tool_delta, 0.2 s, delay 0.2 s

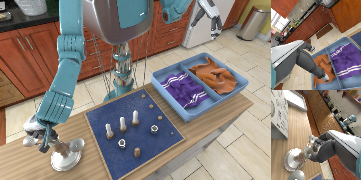R -298 505 219, 0 100 0, -97 0 23, 36, tips 15 21 124, 24 73 125, 7 72 125. L 317 341 659, 0 100 0, -70 0 72, 96, tips 15 12 123, 21 -106 124, 4 -106 125. Base. Camera 713, 1 75 66, 100 -2 0

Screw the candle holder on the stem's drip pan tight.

R500500502501500450500t500499500i500500500m500500500 L500500500 B500500500
